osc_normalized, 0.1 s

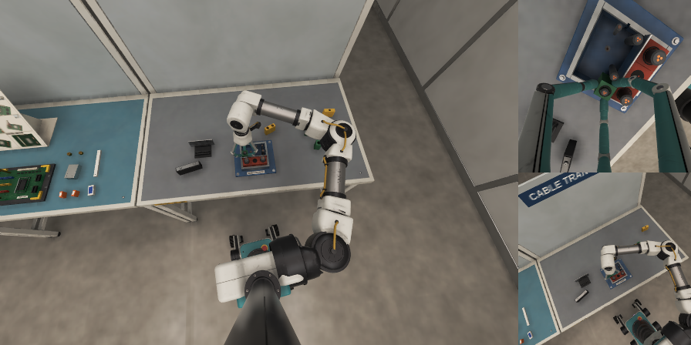R 543 -50 77, 2 0 -100, -99 13 -2, 29, tips 0 -19 199, 19 10 199, -20 10 199. Base. Camera 96 -19 944, 35 -8 -93, -23 -97 0

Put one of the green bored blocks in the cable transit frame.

[0.000, 0.000, 0.000, 0.000, 0.000, 0.000, 0.84, 0.000, 0.000, 0.000, 0.011, 0.000, 0.006, -0.011, 0.002, 0.006, 0.000, 0.000, 0.000]
